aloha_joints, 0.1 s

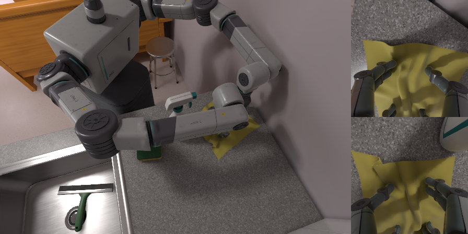R joints 119 23 -107 68 -73 85 62, 657 -87 926, -1 -1 -100, -95 32 1, 64, tips 0 -41 145, 12 40 146, -12 41 146. L joints 116 10 -108 50 -70 87 18, 698 37 926, -2 1 -100, 95 -33 -2, 64, tips 0 41 145, 12 -35 146, -12 -45 145. Torso joints 162. Camera 663 -423 1602, -23 41 -88, 88 47 -1
[2.031, 0.178, -1.892, 0.877, -1.222, 1.518, 0.318, 0.51, 0.000, 0.041, 0.145, 0.012, -0.035, 0.146, -0.012, -0.045, 0.145, 2.070, 0.400, -1.876, 1.195, -1.271, 1.488, 1.073, 0.51, 0.000, -0.041, 0.145, 0.012, 0.040, 0.146, -0.012, 0.041, 0.146, 0.162]

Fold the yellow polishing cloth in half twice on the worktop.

[2.033, 0.187, -1.891, 0.895, -1.223, 1.517, 0.327, 0.31, 0.000, 0.025, 0.143, 0.012, -0.027, 0.145, -0.012, -0.028, 0.145, 2.068, 0.402, -1.876, 1.206, -1.273, 1.483, 1.081, 0.27, 0.000, -0.025, 0.143, 0.012, 0.025, 0.145, -0.012, 0.025, 0.145, 0.162]
